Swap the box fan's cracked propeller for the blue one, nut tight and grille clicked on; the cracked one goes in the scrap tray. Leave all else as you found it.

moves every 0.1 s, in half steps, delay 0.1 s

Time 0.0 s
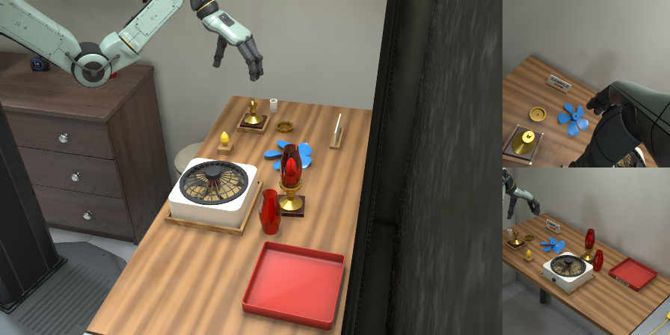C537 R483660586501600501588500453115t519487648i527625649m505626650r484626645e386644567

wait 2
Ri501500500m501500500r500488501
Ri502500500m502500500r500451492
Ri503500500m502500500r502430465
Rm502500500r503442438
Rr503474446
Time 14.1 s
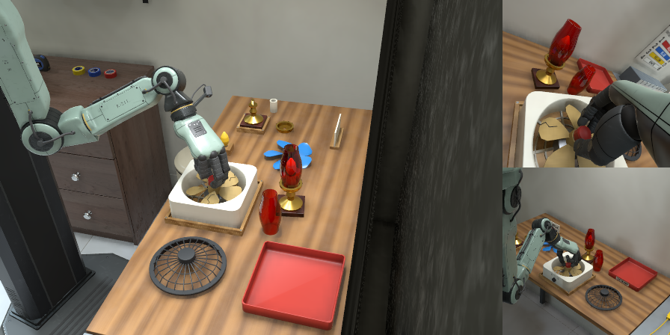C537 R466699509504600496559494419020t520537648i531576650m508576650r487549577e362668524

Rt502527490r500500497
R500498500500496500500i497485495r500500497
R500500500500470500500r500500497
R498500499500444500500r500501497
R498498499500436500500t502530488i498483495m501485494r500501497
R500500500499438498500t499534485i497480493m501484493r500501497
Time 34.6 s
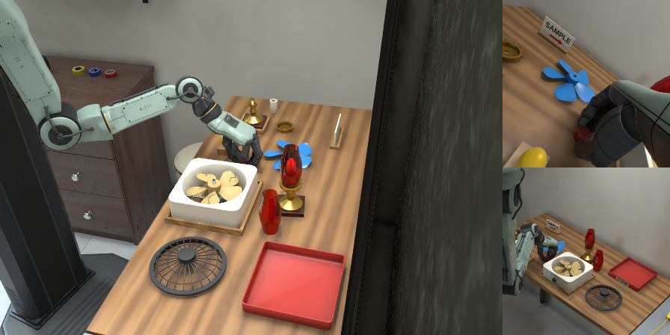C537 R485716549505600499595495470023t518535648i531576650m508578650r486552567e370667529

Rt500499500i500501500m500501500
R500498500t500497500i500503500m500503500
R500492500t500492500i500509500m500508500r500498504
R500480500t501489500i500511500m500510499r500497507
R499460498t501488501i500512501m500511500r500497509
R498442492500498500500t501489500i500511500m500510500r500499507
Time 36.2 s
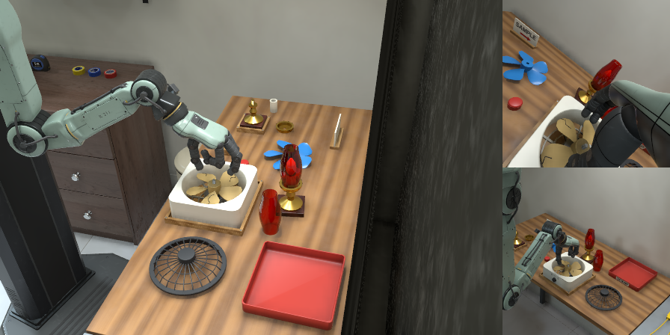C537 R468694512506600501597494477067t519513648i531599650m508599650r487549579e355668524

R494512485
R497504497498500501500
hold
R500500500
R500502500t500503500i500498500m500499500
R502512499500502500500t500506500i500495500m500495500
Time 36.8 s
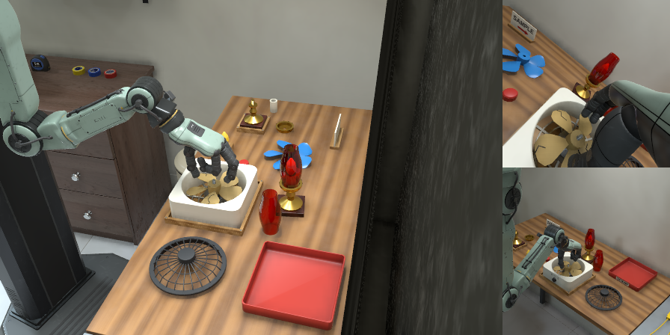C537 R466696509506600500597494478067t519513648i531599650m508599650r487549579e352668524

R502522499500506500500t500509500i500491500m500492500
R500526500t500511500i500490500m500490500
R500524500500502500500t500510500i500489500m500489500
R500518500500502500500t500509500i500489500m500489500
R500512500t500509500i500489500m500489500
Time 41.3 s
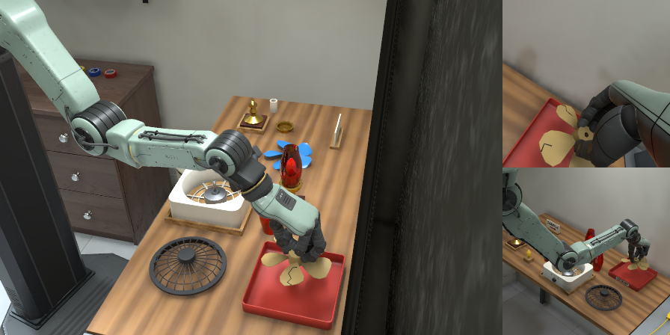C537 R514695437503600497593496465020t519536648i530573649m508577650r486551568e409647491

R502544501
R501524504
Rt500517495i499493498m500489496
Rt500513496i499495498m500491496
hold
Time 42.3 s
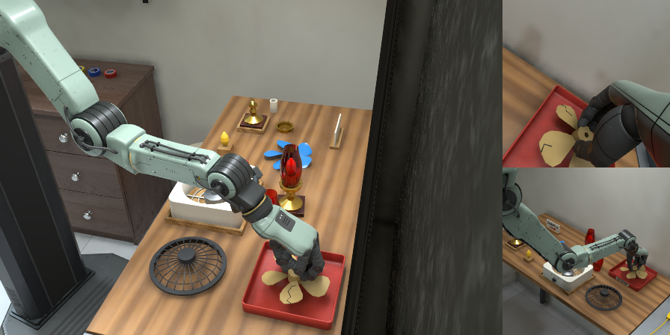C537 R514707437504600496593495464021t519535648i530573649m508577650r486551568e408647491

R498526501
R500520500
R501512502
R501506502
hold
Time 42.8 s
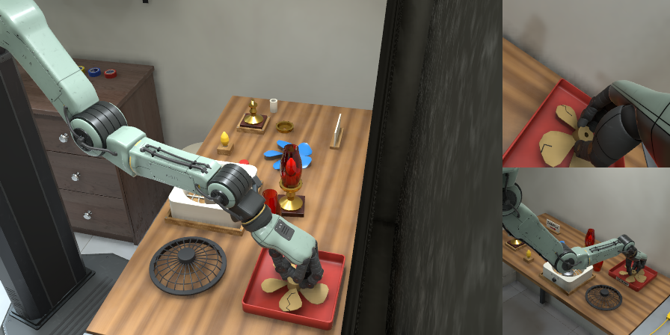C537 R514713437504600496593495464021t519535648i530573649m508577650r486551568e408647491

R498506501500500500500t500515496i499495498m500490496
Rt500517495i499494498m500489495
Rt501520494i499493498m500488495
Rt500516496i499494499m500490497
R500504500t500505499i500498500m500497499
R500502500t500499500i500501500m499500500
Rm500501500
Rt500499500i500501500m500501500
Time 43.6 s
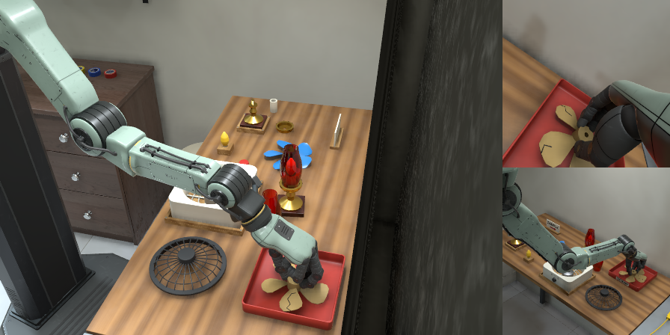C537 R514713437504600496593495464022t519534648i531573650m508578650r486551568e408648491

Ri500501500
R498500501t500497500i500504500m500504500
R498494501t500493500i499510500m500508500r500499503
R500482500t500489500i500516500m500513500r500498507
R502460499t501488500i500514500m500512500r500497508
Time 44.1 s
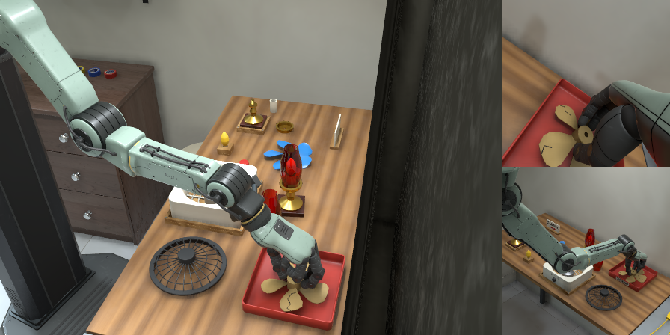C537 R513712437504600496593495464035t519529648i530582650m508585649r487551569e408648492

R501440504t501489500i500512500m500510500r500499507
R501418512500502500500t500490500i500509500m500508500r500499505
R500406521r500500503
R499404534500504500500r500500502
R501410548
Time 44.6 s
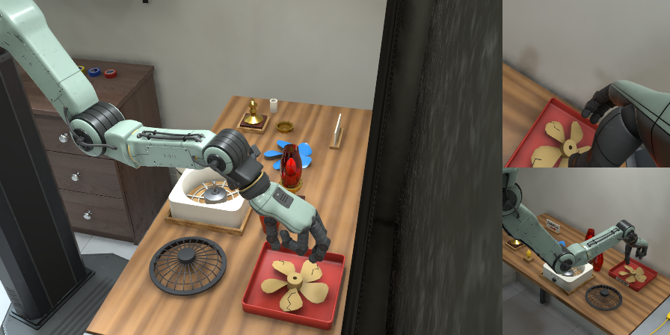C537 R513691441505600496593494462066t519514648i531599650m508599649r487548579e407649493

R502422562502504501500
R503430572
R505442584501504502500
R505452594501504502500
R504464598501504502500
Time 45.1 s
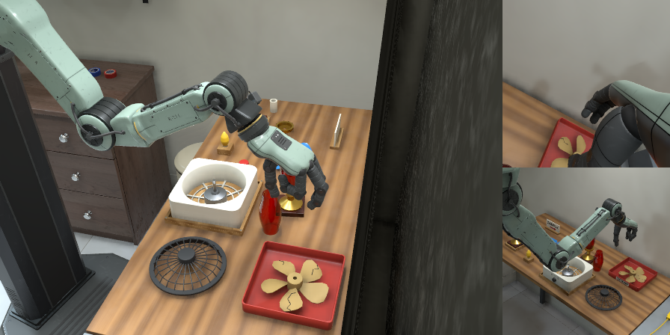C537 R514671460505600496591494459067t519513648i531599650m508599649r487548580e409650501

R505472600502504501500
R505480602502504501500
R506484604501504502500
R506490604500504500500
R505494607502504499500
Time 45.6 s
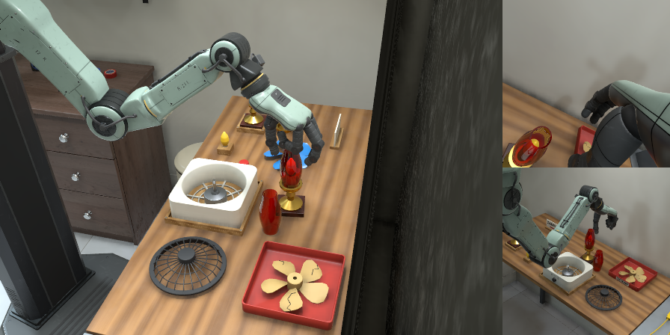C537 R515665489505600496589494455067t519513648i531599650m508599649r487548580e410652513

R504498605502504501500
R506504604501504502500
R505510602500504500500
R504514603502504499500
R503520601502504499500
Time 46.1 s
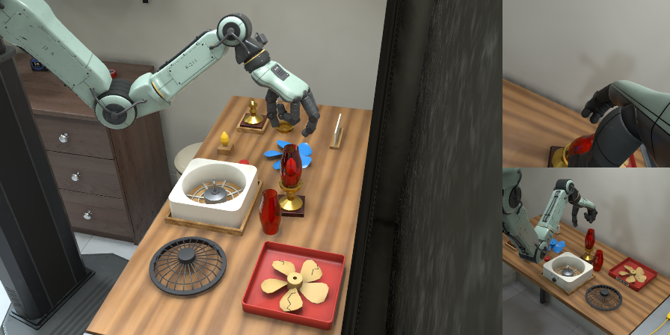C537 R517666518505600497587494451067t519513648i531599650m508599649r487548580e411652526

R502526599500504500500
R503536595500504500500
R502546591502504499500
R503558584502504499500
R504570574
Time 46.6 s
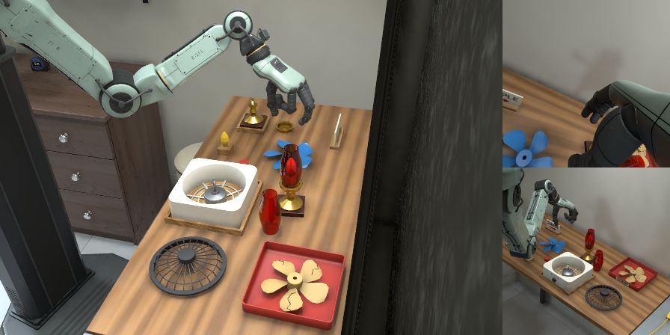C537 R517676545505600497585494447067t519513648i531599650m508599649r487548580e410651538

R502582560502502499500
R500588546502504499500
R500586529
R500578516
R500562508
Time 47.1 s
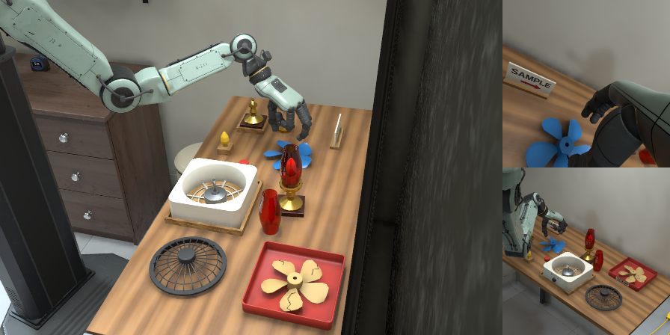C537 R518699559504600497583495445067t519513648i531599650m508599649r487548580e408651544

R501542502501502498500
R500522500
R500506500500500500500
hold
hold
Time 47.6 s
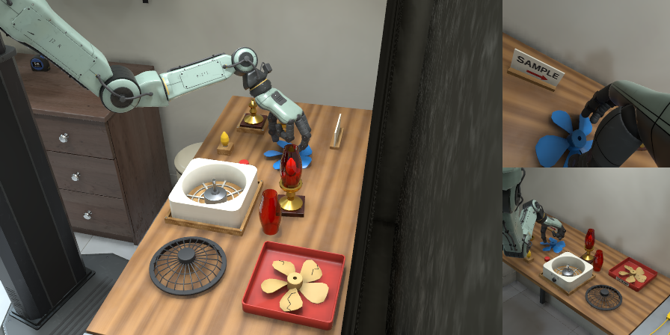C537 R518707559505600497583494444067t519513648i531599650m508599649r487548580e408651544

R499512496t500503500i500498500m500499500
R500524494t500507500i500494500m500495500
R500526494500498500500t500510500i500491500m500492500
R501522498t500511500i500490500m500490500
R499520498t500510500i500490500m500489500
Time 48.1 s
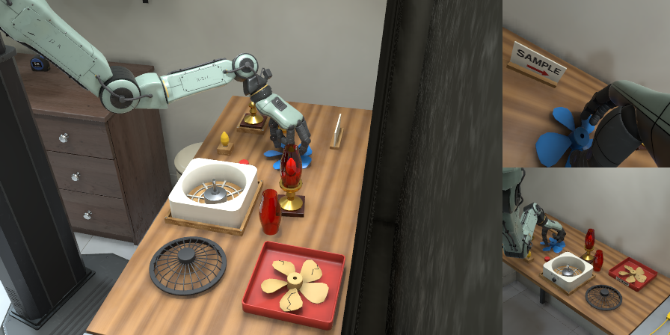C537 R518712558505600497583495445052t519521648i531592650m508593649r487548580e408652544

R500514500t500509500i500489500m500489500
Rt500508500i500489500m500489500
Rt501509500i500490500m500489500
Rt501509500i500501500m500496500
Rt501502499i499499499m500500499
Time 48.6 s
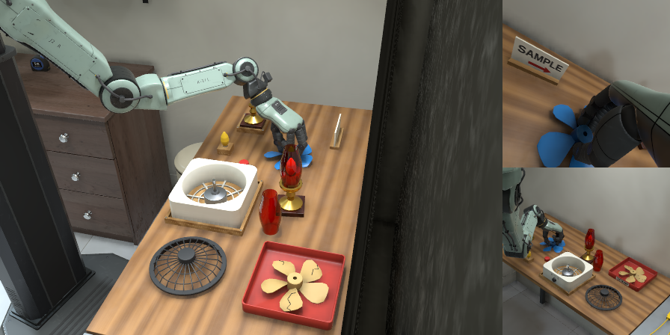C537 R518714558505600497583494445027t519532649i531578650m508578650r487548580e408651544

Rt501509497i499495498m500496497r500500497
Rt502516495i498489497m500491496r500500496
Rt501511497i499493498m500494498
R500500500t501513497i499492498m500494498r500500497
R500496500t501515496i499492498m500493498r500500497
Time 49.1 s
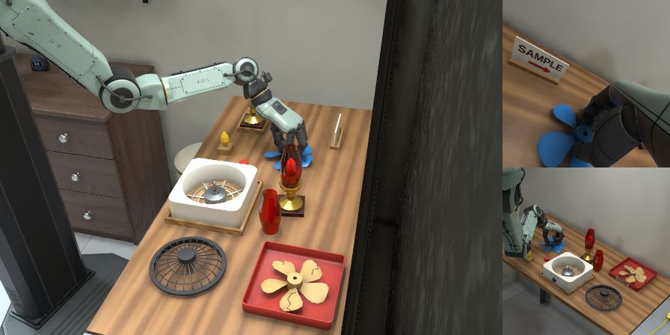C537 R518714558505600497583495445025t519533648i531578649m508578649r487549576e408651544

R500486500t501513497i499493498m500494498r500500497
R500476500t501511497i499494498m500495498r500501497
R500466500r500501497
R500458500r500501497
R500456500i499495499r500501497
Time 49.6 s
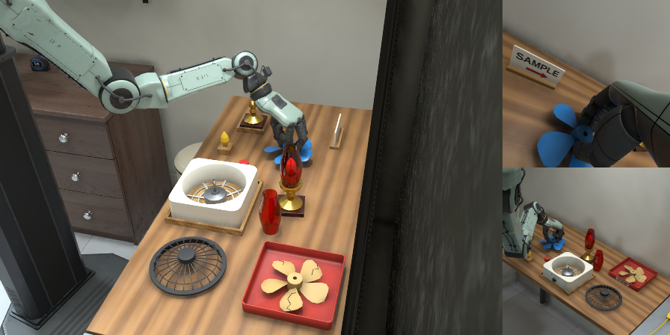C537 R518708558505600497583494445025t519533648i531577649m508578649r487550571e408652544

R500462500
R500478500
Rr500501499
hold
hold
R494482493
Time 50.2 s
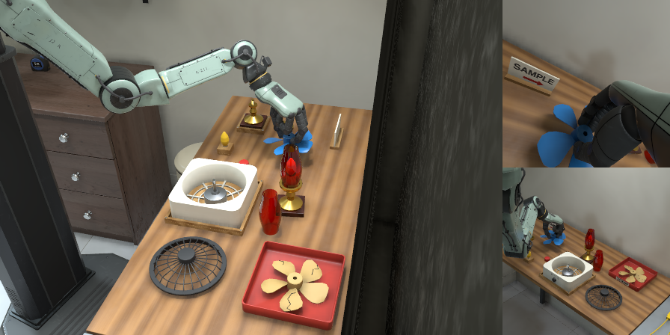C537 R518702558505600497583495445025t519533648i531578650m508578649r486551568e408652544

R484464486
R467458470
R449462452t501513497i499493498m500494498
R437470438501500502500t501515496i499492498m500493498
R431478432t501517495i499491497m499492497
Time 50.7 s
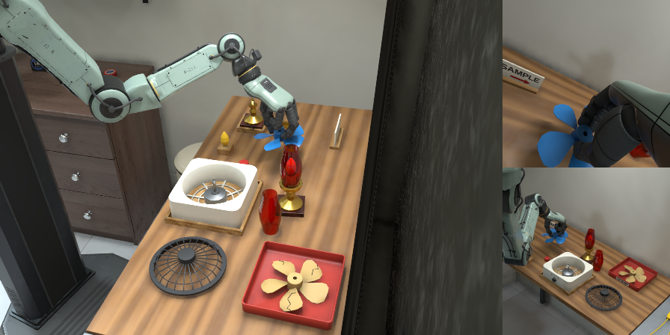C537 R509692550505600498583494445025t519533648i531577649m508578649r486551568e402656540

R428484429
R426490429501500504500t501519495i499490498m500491497
R426494427
R426494427
R426496427
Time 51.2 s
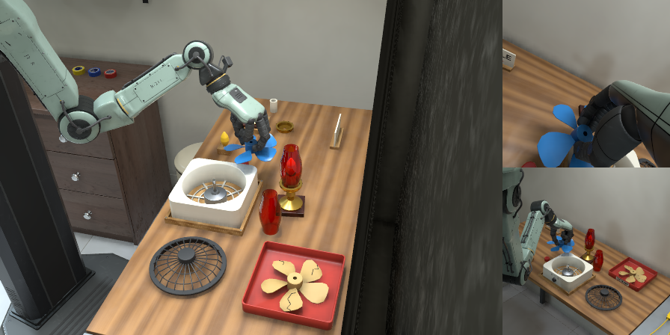C537 R489688531504600499583496445024t519533648i532577650m508578649r486551568e384664530

R426498429501502502500
R426502429
R432504434
R449512450499500502500
R467518470
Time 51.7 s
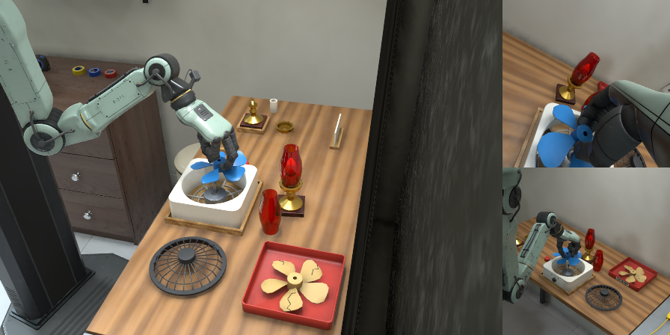C537 R469688512504600499583497444024t519533648i532576650m508578649r486551568e364668524

R486520487
R497516497t502516496i498492497m499492497
R499510498t502512497i498493498m499493498
hold
R500500500m500494498
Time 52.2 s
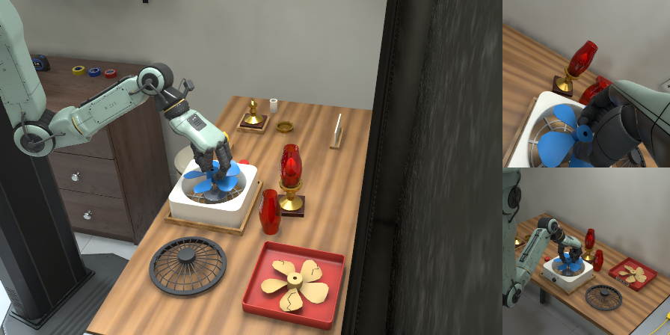C537 R466692509503600499583497445025t519533648i531577650m508577649r486551568e358668524

Rt501513497
hold
R502502499
R502506499
R502508499
R502508499
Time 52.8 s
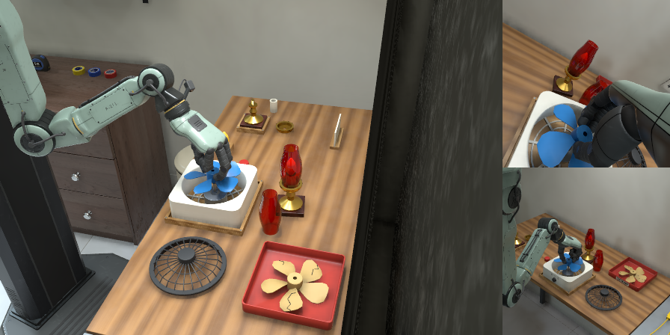C537 R467693509503600499583497445025t520533648i531577650m508577649r486551568e358668524

R500510500
R500510500
Rt500513497
R500502500
hold
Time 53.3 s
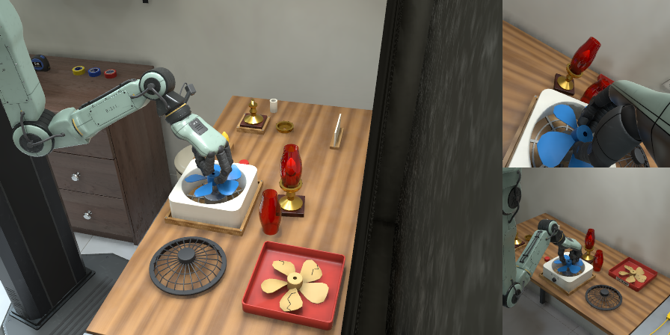C537 R467695509503600499583497444025t519533648i531576650m508577649r486551568e358668524

hold
R500508500
R500518500
R500522500
R502524499
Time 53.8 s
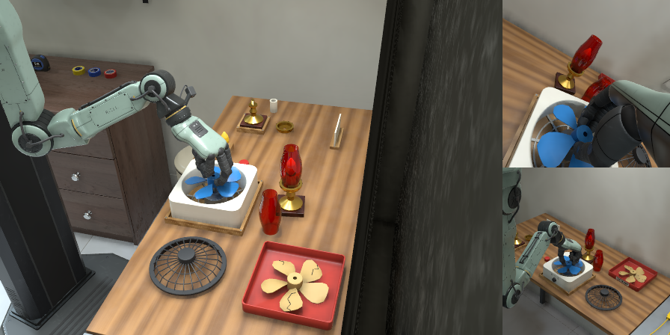C537 R467698509503600499583497445025t519533648i531576650m508577649r486551568e357668524

R500522500
R500516500
R500512500
R500506500
R500502500
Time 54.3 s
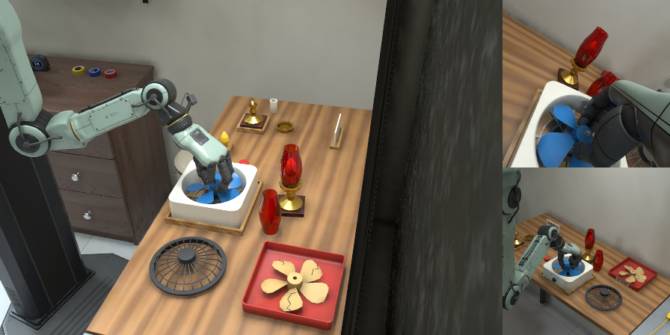C537 R467703509503600499583497445025t519532648i531576650m508577649r486551568e355668524

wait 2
Rt501507498i500497499m500497499
R500500500t499500500i500499500m500499500
Rt500499500i500501500m500501500
hold
Rt500499500i500501500m500501500
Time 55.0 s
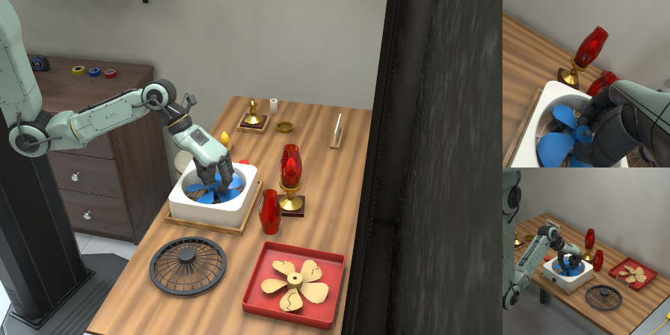C537 R467703509503600499583497445027t518531648i531577650m508578650r486551568e355668524

R500498500i500501500m500501500
R500492500t500495500i500506500m500506500r500500501
R501480502t501492500i499511500m500511500r500498505
R505464509500494500500t501490500i500513500m500512500r500499506
R510456522501486502500t501489500i500512500m500511500r500499507
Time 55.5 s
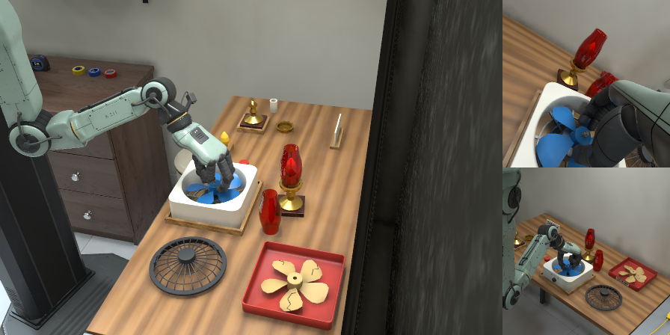C537 R467701509503600499583497445039t519526648i531584650m508585650r487551569e356668524

R523466552501476502500t500491500i500509500m500508500r500499506
R537482581501466502500t500496500r500499505
R543494594501458502500r500499503
R543502594502454501500
R542514592502454501500r500500501
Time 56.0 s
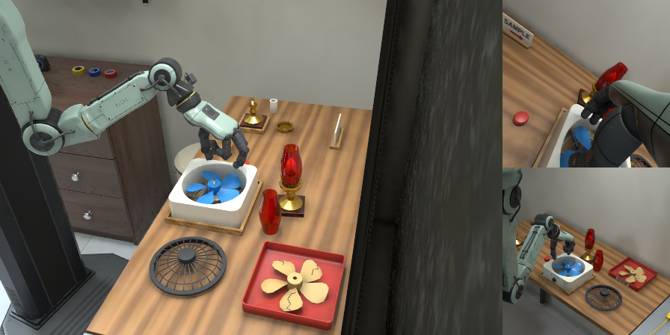C537 R474694526502600499595498468062t519515648i531597650m508597650r487549579e364668524

R539526589502456501500
R533542574502462501500
R525552553504470499500
R512550530504480499500
R503540512502490499500
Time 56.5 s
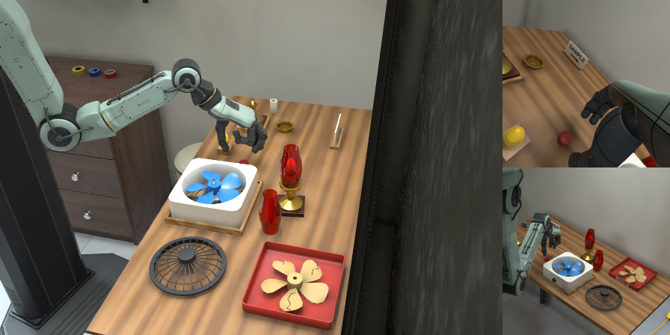C537 R484702547500600500600500506062t519515648i531597650m508597650r487549580e372667527

R501522502502496499500
R500508500
hold
hold
R500514500t500502500i500498500m500498500
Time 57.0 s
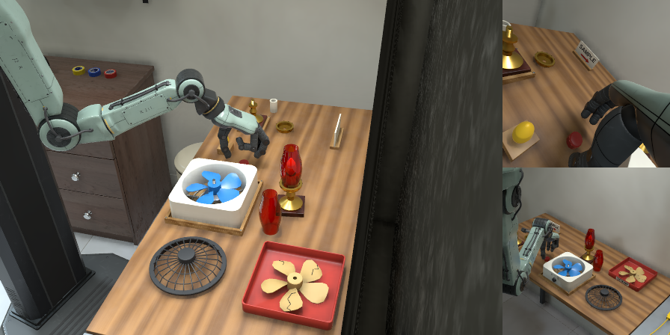C537 R485708549500600501599500511062t519515648i531597650m508597650r487549580e372667527

R500528500t500506500i500495500m500495500
R500532500t500509500i500492500m500492500
R500526500t500511500i500490500m500490500
R500522500t500510500i500489500m500489500
R498516501t500509500i500489500m500489500
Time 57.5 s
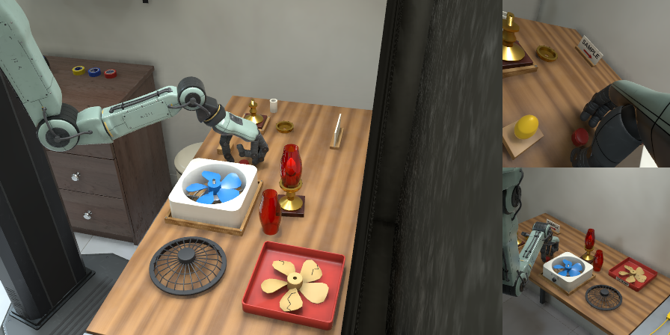C537 R485714549500600501599500511046t519524648i531589650m508589650r487549580e371667526

R498508501t500509500i500489500m500489500
Rt500509500i500494500m500494500
Rt500508500i500494500m500495500
Rt500502499i500498499m500498499
Rt501508497i499494498m500494497r500500497
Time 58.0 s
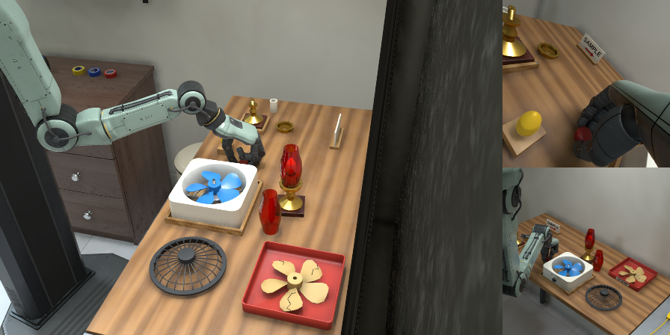C537 R485716549500600501599500511023t519534649i531576650m508577651r487549580e371667526

Rt501515495i498492497m500491496r500500496
Rt502518494m500491496
R500496500t501515496m500492497r500500497
R502492499t500512497i500494498r500500497
R502486499m500493498r500500497
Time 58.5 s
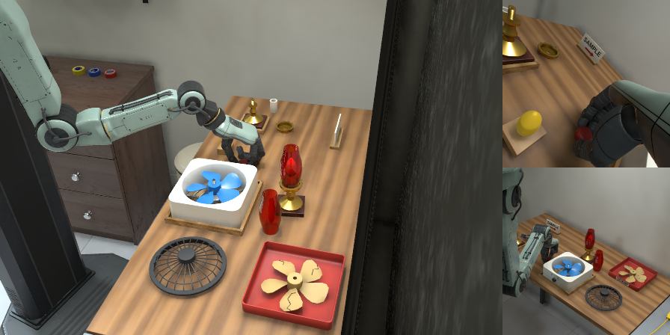C537 R485716549500600501599500511021t520535648i530575650m508576650r487549575e371667526

R499478498r500501497
R500466500i499494499r500501497
R500458500
R500458500r500501497
R500464500
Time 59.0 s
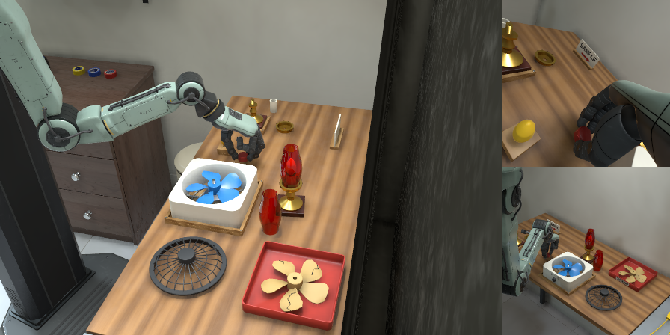C537 R485708549500600501599500511021t520535648i531574650m508576650r487550571e372667526

R500478500
Rr500501499
hold
hold
R499482496500494500500
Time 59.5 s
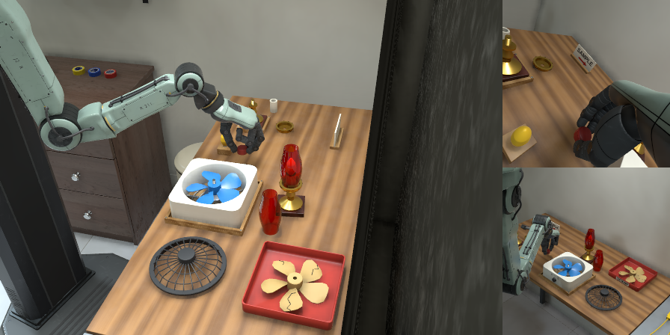C537 R485703549500600501599500511021t520535648i531574650m508576650r486551568e373667527

R495462489500488500500
R485454469500482500500
R475456447500474500500m500492497
R468464430500464500500t501515496i498493497m500491496
R463474419501456502500t501517495i498492497m499490496
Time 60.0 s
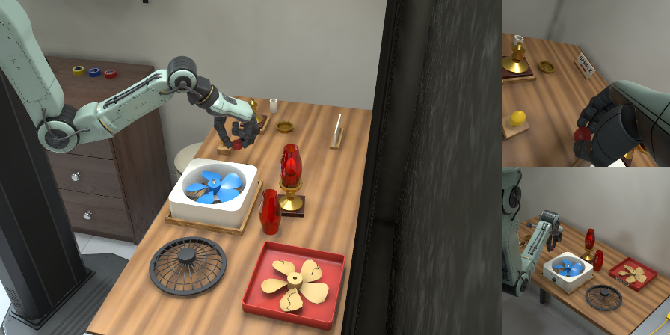C537 R481693540500600501596499529021t520535648i531574650m508576650r486551568e372667525

R460484414499454502500t501518495
R461490413499456502500
R461496413501460502500
R464502415501464502500
R472512437499474502500
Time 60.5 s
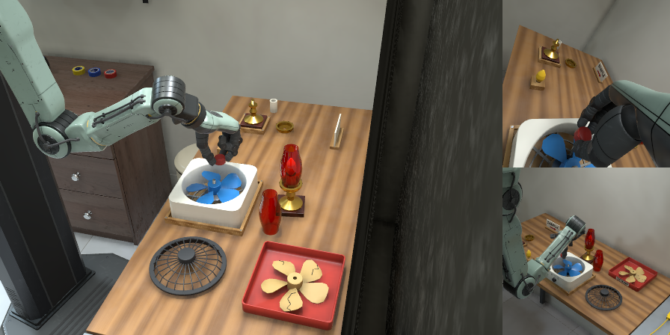C537 R470690517500600501576499565020t520535648i531574650m507575650r486551568e373667518

R484520463499486502500
R493520483499494502500
R499516496
hold
R500504500
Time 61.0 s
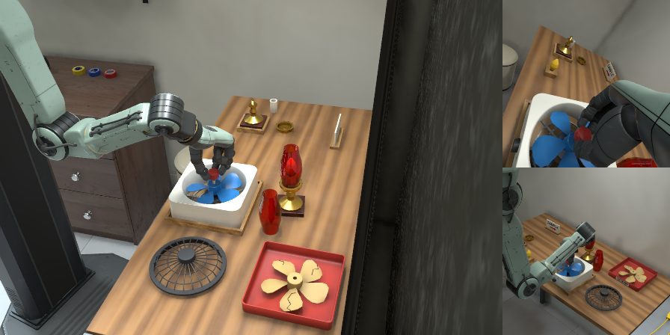C537 R467694510499600500569500572020t520535648i531574650m507575650r486551568e374666515

hold
R500500500
hold
R500502500
R499508498
R499510498
R500510500
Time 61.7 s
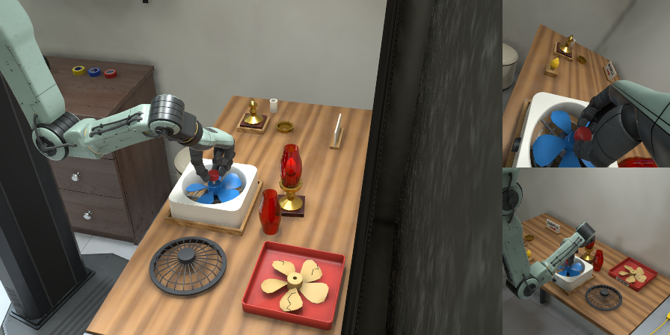C537 R467695509499600500569500572020t520535648i531574650m507575650r486551568e374666515

R500512500
R500512500
hold
hold
R500502500500528500500t500518495
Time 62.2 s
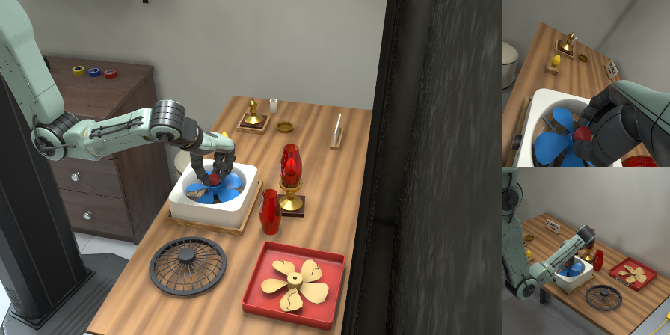C537 R467698509499600500569500572020t520535648i531574649m507575650r486551568e374666516

R500502500500558500500
R500500500499568498500
R499502498499564498500
R499502498500538500500
R499500498500512500500
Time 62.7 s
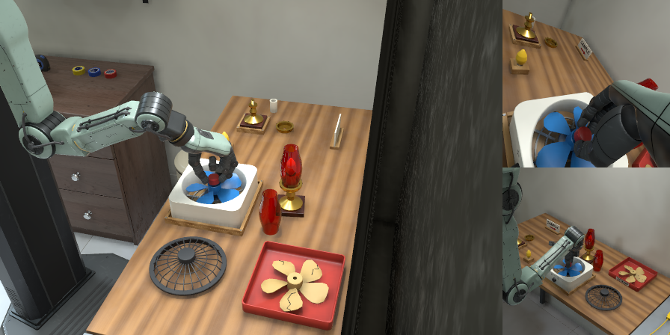C537 R467698509500600501594500533020t519535648i531574649m507575650r486551568e363668521

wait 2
Rt500509498i499496499m500495498
R500500500t500499500i500499500m500499500
Ri500501500m500501500
hold
R499500498t500500499i500501500m500501500
R501500496t500499500i500501500m500501500
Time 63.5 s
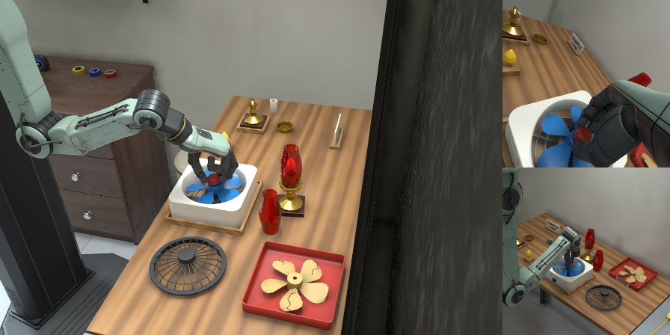C537 R467698509500600501596500528024t519533648i531576650m507577650r486551568e362668521

R509500479t500495500i500505500m500505500r500500501
R521500465t500492501i499511500m500509500r500498505
R549500480t500491500i499513499m500510500r500499506
R562500508t500495500i500508500r500499506
R527498522i500502500m501503500r500499506
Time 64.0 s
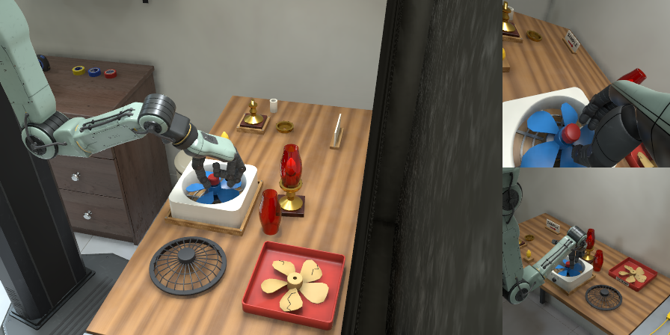C537 R472698504500600501596500528041t519526649i530587650m507586650r487550572e368668519

R480498526r500498505
R468498534499502498500i500499500r500499504
R477500544t508498501
R500500552t514501502
R514500550t518508501
